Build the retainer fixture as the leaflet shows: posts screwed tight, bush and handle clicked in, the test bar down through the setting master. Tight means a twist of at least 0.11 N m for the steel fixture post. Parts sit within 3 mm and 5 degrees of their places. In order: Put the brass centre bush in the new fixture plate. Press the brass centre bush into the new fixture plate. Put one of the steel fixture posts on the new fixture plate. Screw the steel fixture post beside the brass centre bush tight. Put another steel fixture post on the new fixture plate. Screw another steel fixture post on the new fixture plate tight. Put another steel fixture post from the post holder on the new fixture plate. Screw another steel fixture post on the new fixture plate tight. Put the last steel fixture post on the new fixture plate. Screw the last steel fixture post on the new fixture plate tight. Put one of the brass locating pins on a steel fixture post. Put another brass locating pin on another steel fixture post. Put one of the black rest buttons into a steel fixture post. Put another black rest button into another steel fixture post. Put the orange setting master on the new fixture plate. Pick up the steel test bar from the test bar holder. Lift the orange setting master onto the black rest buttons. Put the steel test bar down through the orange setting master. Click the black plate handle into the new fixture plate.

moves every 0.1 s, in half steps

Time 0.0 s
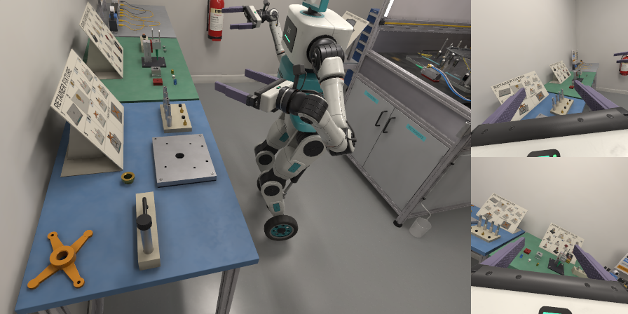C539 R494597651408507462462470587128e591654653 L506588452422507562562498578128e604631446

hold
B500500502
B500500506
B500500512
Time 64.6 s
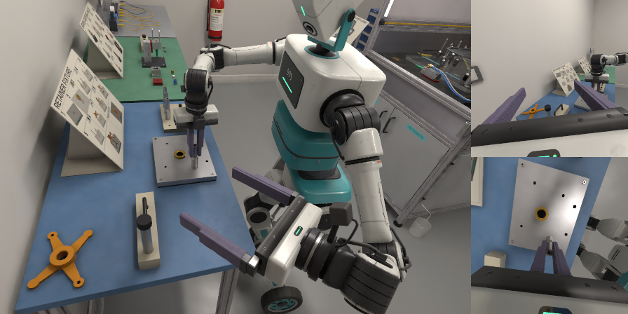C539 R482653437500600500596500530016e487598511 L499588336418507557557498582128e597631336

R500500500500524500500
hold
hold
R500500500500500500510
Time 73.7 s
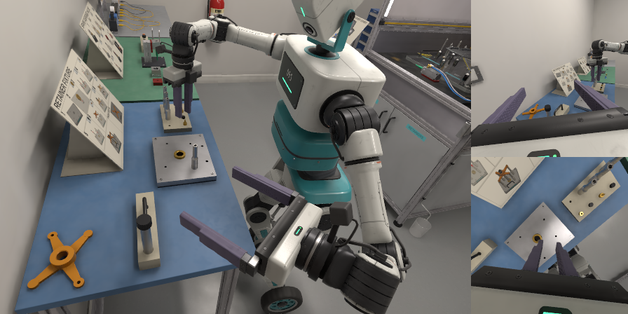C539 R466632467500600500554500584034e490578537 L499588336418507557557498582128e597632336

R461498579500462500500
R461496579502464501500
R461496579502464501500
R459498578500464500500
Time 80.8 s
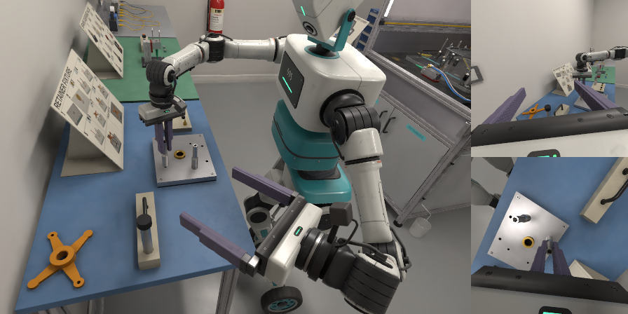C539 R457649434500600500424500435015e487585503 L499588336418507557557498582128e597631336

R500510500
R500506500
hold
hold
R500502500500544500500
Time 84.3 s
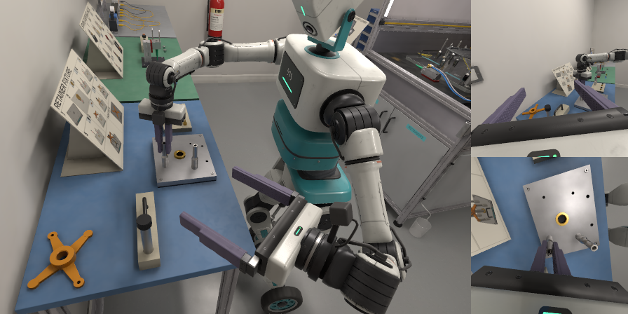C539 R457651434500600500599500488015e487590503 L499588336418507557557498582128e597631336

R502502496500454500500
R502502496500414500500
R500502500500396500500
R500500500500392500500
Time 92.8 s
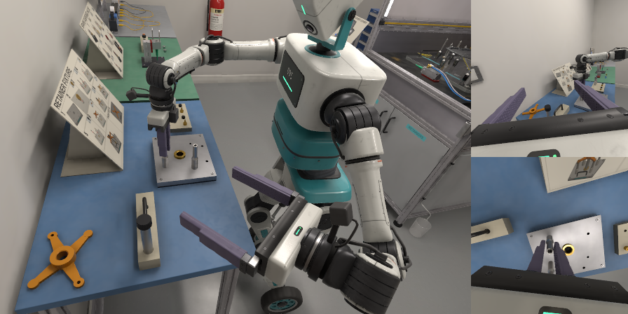C539 R457651434500600500500500600023e487587503 L499588336418507557557498582128e597631337

R500500500500390500500
R500500500500390500500
R500500500500390500500
R500500500500390500500
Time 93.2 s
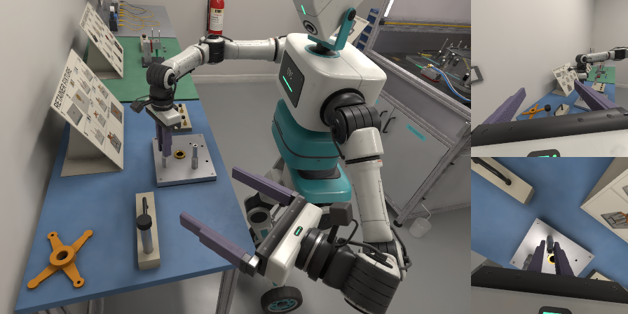C539 R457651434500600500426500567023e487586503 L499588336418507557557498582128e597631337

R500500500498390499500
R500500500498390499500
R500500500500390500500
R500500500502390501500
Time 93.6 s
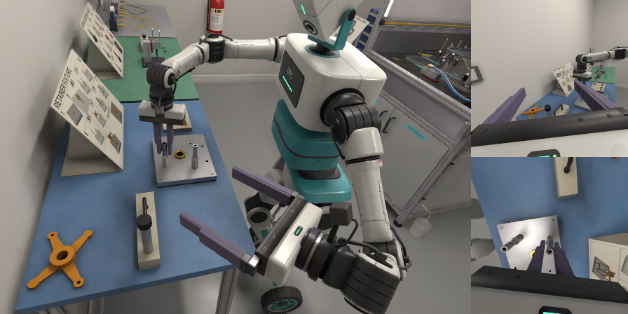C539 R457651434500600500400500490023e487586503 L499588336418507557557498582128e597631337

R500500500500388500500
R500500500500388500500
R500500500500390500500
R501500498500390500500
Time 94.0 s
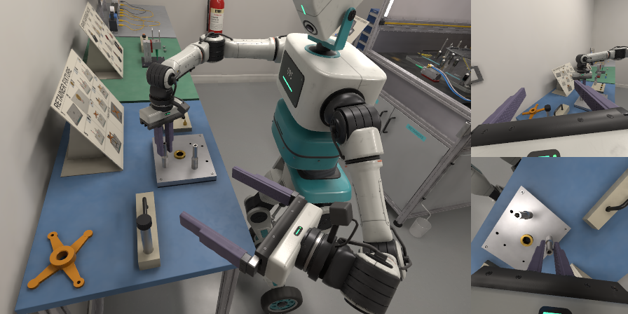C539 R457651434500600500441500419023e487585503 L499588336418507557557498582128e597631337

R500500500500390500500
R500500500500390500500
R500500500500390500500
R500500500500390500500
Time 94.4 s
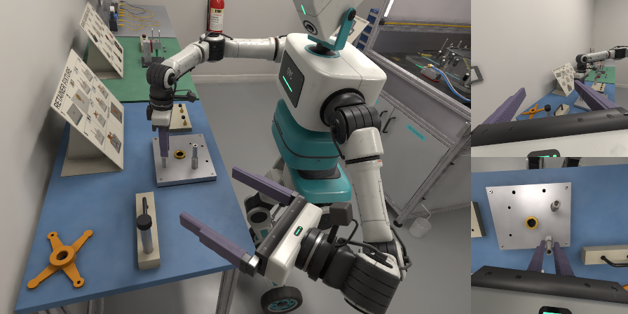C539 R457651434500600499520499402023e487584503 L499588336418507557557498582128e597631337

R500500500502390501500
R500500500502390501500
R500500500500396500500
R500500500500436500500
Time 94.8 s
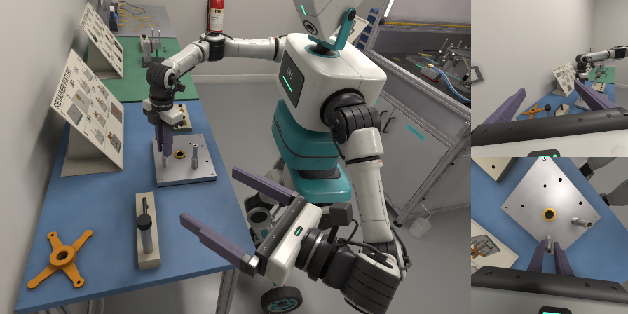C539 R457651434500600500583500444023e487584503 L499588336418507557557498582128e597631337

R500500500500478500500
R500500500
hold
R500500500500500500478
hold
R500500500500510500500
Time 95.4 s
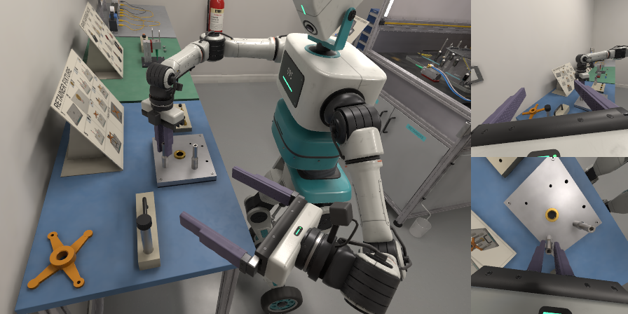C539 R457651434500600500585500447023e487584503 L499588336418507557557498582128e597631337

R500500500500548500500
R500500500500588500500
R500500500500606500500
R500502500500610500500
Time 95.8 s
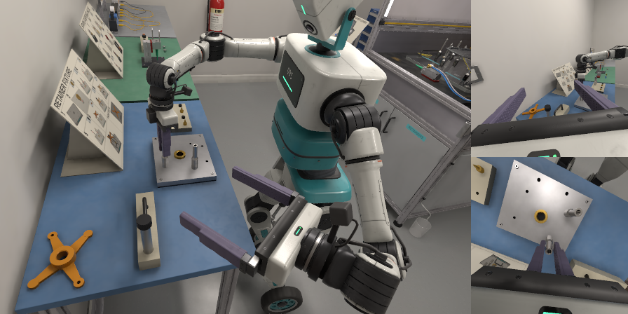C539 R457651434500600500544500410017e487584503 L499588336418507557557498582128e597631337

R501502498498610499500
R501502498498610499500
R501502498500610500500
R501502498500610500500
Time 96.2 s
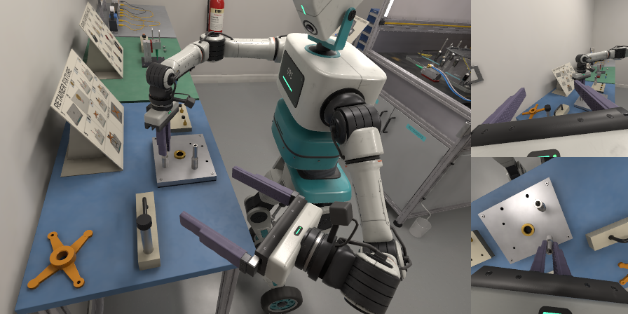C539 R457651434500600500463500407016e487584503 L499588336418507557557498582128e597631337

R501502498498610499500
R501502498500610500500e501510498
R501502498500610500500
R501502498500612500500
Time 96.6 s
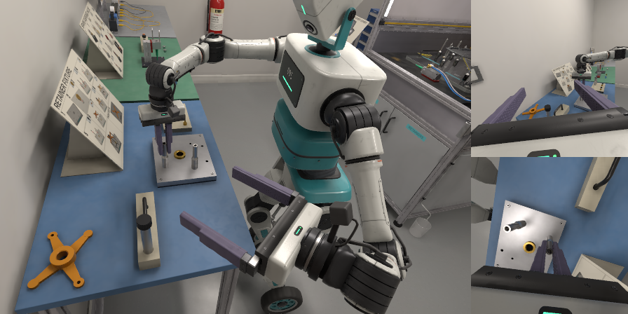C539 R457651434500600500406500465016e487586503 L499588336418507557557498582128e597631337

R501502498500612500500
R501502498500610500500
R501502498500610500500
R501502498500610500500
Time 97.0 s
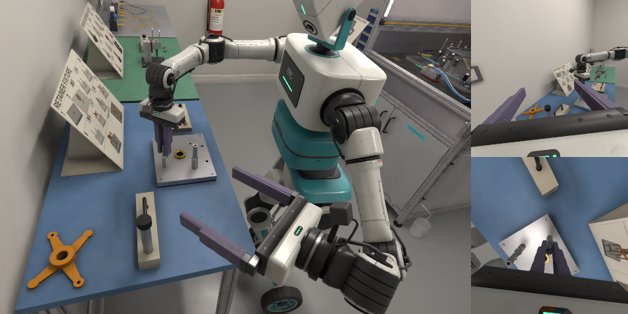C539 R457651434500600500411500546016e487586503 L499588336418507557557498582128e597631337

R501502498500610500500
R501502498500610500500
R501502498500610500500
R501502498500610500500
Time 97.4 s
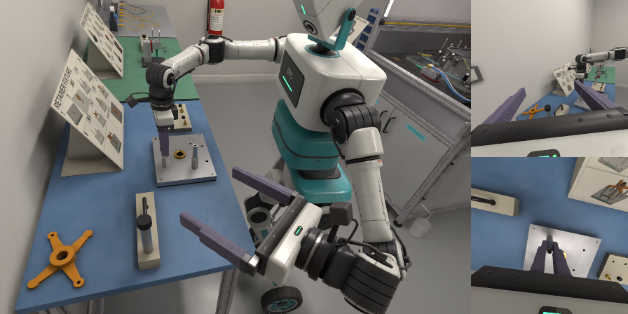C539 R457651434500600500474500597016e487587503 L499588336418507557557498582128e597631337

R501502498500612500500
R501502498500612500500
R501502498500610500500
R501502498500610500500
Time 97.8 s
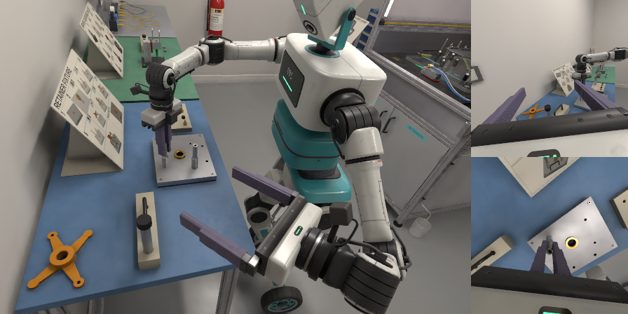C539 R457651434500600500555500584016e487587503 L499588336418507557557498582128e597631337

R501502498500610500500e501510498
R501502498500610500500
R501502498500610500500
R501502498500602500500
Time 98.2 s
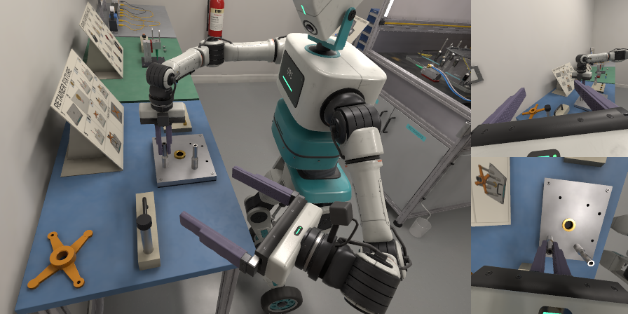C539 R457651434500600500599500515016e487589503 L499588336418507557557498582128e597631337

R501502498500564500500
R501502498500524500500
hold
hold
